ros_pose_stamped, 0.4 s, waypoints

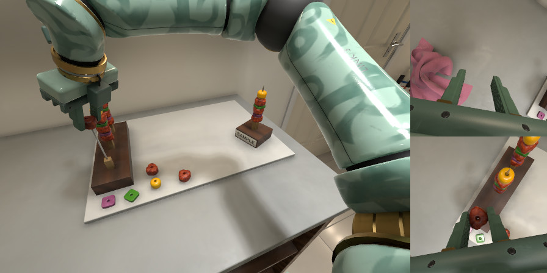R 588 -44 199, 37 21 -90, 48 -88 0, 29. L 598 326 250, 43 3 -90, 8 -100 1, 44. Base. Head -37 39. Camera 188 -52 404, 62 -47 -62, -61 -80 0
right_pose: {position: {x: 0.5882, y: -0.0442, z: 0.1994}, orientation: {x: -0.945, y: -0.241, z: -0.212, w: 0.055}}
right_gripper: {position: 0.0290}
left_pose: {position: {x: 0.5979, y: 0.3255, z: 0.2505}, orientation: {x: -0.974, y: -0.042, z: -0.222, w: 0.006}}
left_gripper: {position: 0.0437}
base: {forward: 0.0000, left: 0.0000, turn_left: 0.000}
head: {pan: -0.651, tilt: 0.673}

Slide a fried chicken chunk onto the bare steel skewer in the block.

right_pose: {position: {x: 0.5894, y: -0.0452, z: 0.1204}, orientation: {x: -0.944, y: -0.246, z: -0.213, w: 0.057}}
right_gripper: {position: 0.0242}
left_pose: {position: {x: 0.5982, y: 0.3252, z: 0.2507}, orientation: {x: -0.974, y: -0.042, z: -0.222, w: 0.008}}
